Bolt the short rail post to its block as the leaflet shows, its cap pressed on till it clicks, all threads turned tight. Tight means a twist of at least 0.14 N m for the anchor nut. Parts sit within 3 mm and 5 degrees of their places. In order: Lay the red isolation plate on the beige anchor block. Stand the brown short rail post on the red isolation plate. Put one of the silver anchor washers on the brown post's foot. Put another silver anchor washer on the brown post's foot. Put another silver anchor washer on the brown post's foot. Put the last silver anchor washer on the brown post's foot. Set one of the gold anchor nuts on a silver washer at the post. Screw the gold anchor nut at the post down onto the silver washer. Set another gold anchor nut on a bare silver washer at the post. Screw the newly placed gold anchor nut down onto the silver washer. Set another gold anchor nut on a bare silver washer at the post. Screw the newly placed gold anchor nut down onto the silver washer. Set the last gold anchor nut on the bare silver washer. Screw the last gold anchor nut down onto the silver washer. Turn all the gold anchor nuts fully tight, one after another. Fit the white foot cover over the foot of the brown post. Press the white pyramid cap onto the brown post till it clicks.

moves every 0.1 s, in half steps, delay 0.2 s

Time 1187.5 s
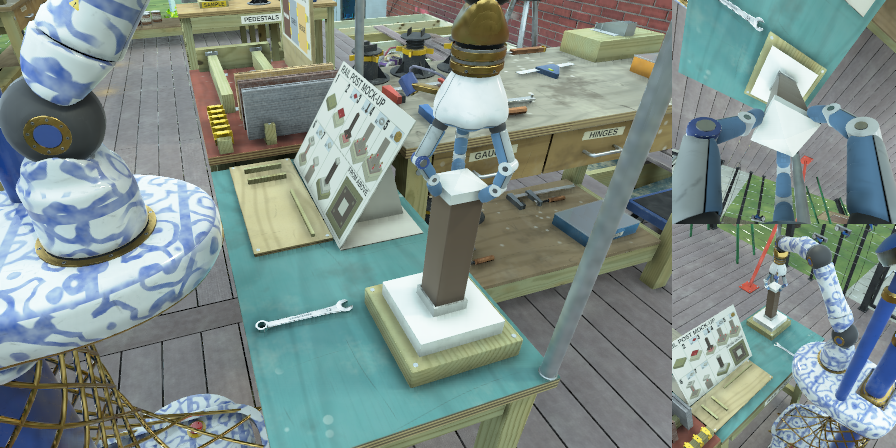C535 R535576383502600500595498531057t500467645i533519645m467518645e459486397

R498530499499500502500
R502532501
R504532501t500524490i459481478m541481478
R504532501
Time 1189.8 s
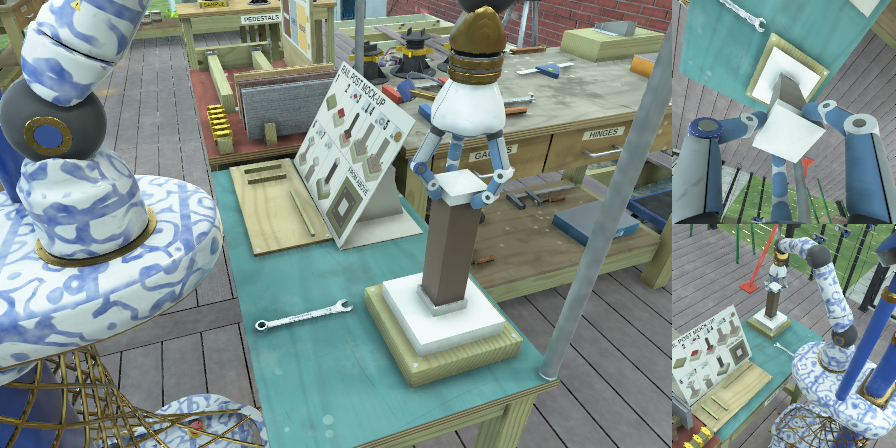C535 R535578382501600500595499531051t500471643i533512644m466511644e459487397

R500500500
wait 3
Rt500519492i467485484m534485484
R504500501t500507497i486494496m514494496
R506502502t500499500i500500501m500500501
R504502501501500498500i501501500m499501500
Rt500500499i501502500m499502500
Rt500500499i501502500m499502500
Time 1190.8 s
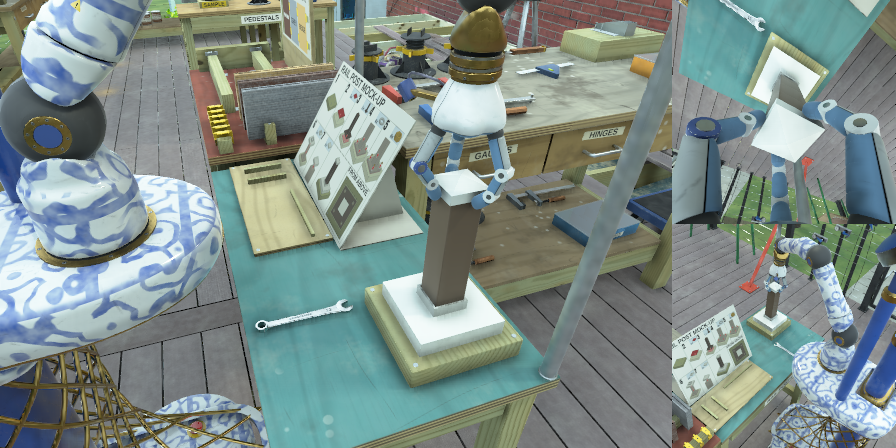C535 R535578383501600500595499531055t500468643i535512645m465511645e460487397

Rt500495500i503504500m497504500
R502502501t500490503i504507501m496507501
Rt500488503i503507501m497508501
Rt500493502i500505501m500506501
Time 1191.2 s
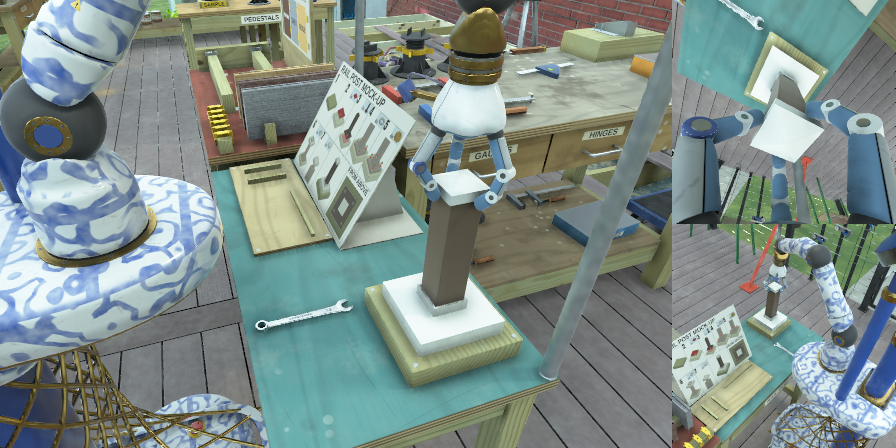C535 R535578383502600500595498531064t500463644i538516645m462515645e459487397

Ri499503501
Rt500500501m501502501
R500498500
R500486500i500501500
R502470501
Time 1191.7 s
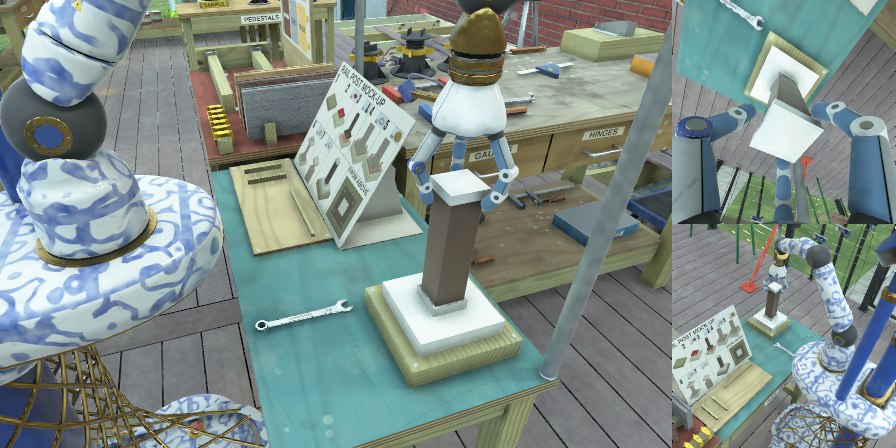C535 R535579383502600500595498531073t500456646i539521646m461522646e459487397

R500452500
R498438499
R485434495
R472436491
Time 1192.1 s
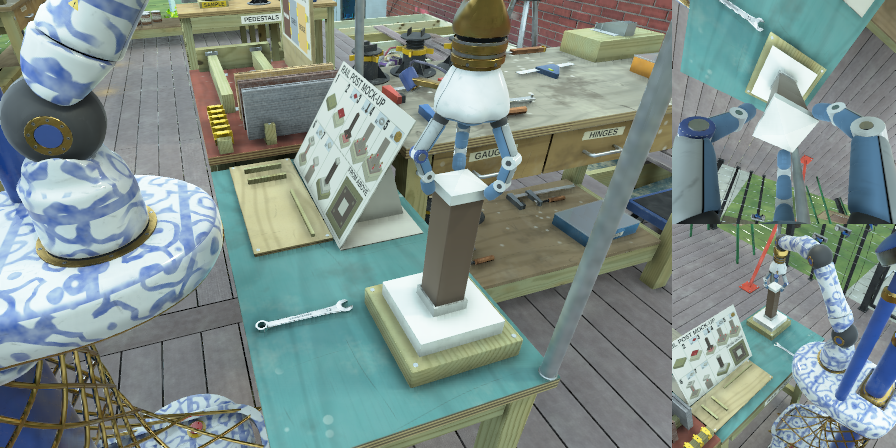C535 R535573383502600500595498531073t500456647i538522646m462522647e458485396

R464448488
R466462489
R473476491
R483484494
